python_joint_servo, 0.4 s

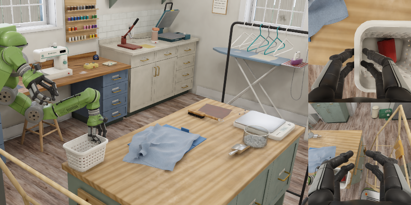R joints -55 -11 95 63 18 -128 165, 456 138 1361, 73 24 -64, 20 -97 -14, 28, tips 19 -22 146, 18 22 147, -18 22 147, -18 -22 147. L joints 49 -20 58 75 57 -132 95, 375 484 1001, 21 1 -98, 5 -100 0, 5, tips 18 13 147, 18 -8 147, -18 -8 147, -18 10 147. Torso joints 842. Camera 1706 -711 1924, -58 73 -36, 77 64 5
right.servo_j([-0.962, -0.185, 1.661, 1.106, 0.306, -2.235, 2.882])
right.gripper.move(0.028)
right.move_thumb(0.019, -0.022, 0.146)
right.move_index(0.018, 0.022, 0.147)
right.move_middle(-0.018, 0.022, 0.147)
right.move_ring(-0.018, -0.022, 0.147)
left.servo_j([0.863, -0.345, 1.017, 1.304, 0.997, -2.299, 1.650])
left.gripper.move(0.005)
left.move_thumb(0.018, 0.013, 0.147)
left.move_index(0.018, -0.008, 0.147)
left.move_middle(-0.018, -0.008, 0.147)
left.move_ring(-0.018, 0.010, 0.147)
torso.move(0.842)

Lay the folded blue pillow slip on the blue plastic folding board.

left.gripper.move(0.000)
left.move_thumb(0.018, -0.005, 0.138)
left.move_index(0.018, 0.016, 0.133)
left.move_middle(-0.018, 0.018, 0.133)
left.move_ring(-0.018, -0.015, 0.134)
